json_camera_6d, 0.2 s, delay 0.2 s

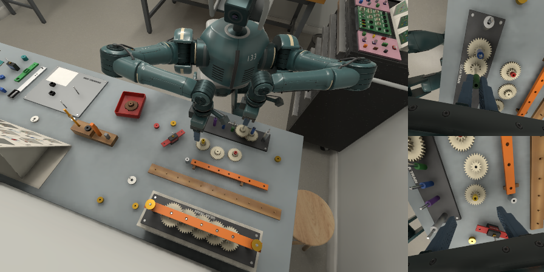R -12 -26 789, -6 50 87, -33 81 -49, 77. L 172 -62 822, -5 50 86, -33 81 -49, 13. Base. Camera 785, 5 -50 -86
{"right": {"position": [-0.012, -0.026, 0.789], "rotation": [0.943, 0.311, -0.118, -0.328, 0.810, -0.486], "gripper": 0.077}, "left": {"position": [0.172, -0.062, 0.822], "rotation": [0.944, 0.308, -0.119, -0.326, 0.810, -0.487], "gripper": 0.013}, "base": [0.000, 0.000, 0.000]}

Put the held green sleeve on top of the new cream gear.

{"right": {"position": [-0.012, -0.026, 0.789], "rotation": [0.943, 0.311, -0.119, -0.328, 0.810, -0.486], "gripper": 0.077}, "left": {"position": [0.171, -0.057, 0.832], "rotation": [0.944, 0.308, -0.120, -0.326, 0.810, -0.488], "gripper": 0.000}, "base": [0.000, 0.000, 0.000]}
